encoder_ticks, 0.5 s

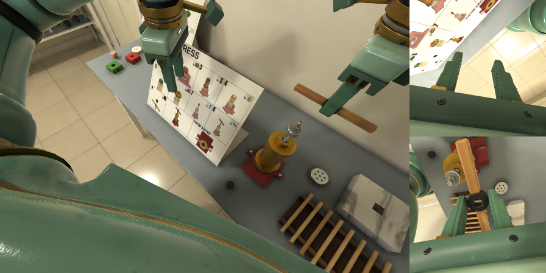R joints 119 31 -92 109 -107 113 -28, 415 -102 325, 1 0 -100, 93 -35 1, 31. L joints 97 53 -70 125 152 -135 -134, 380 219 292, 0 0 -100, -98 -21 0, 44. Torso joints 328. Base. Camera 131 29 548, 46 21 -86, 42 -91 0
3398,2402,1005,3293,825,3339,1729,31,3147,2652,1254,3471,3773,514,521,44,328,0,0,2048

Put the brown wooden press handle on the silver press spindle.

3380,2356,1028,3322,828,3328,1817,0,3149,2650,1251,3470,3774,512,523,44,328,0,0,2048
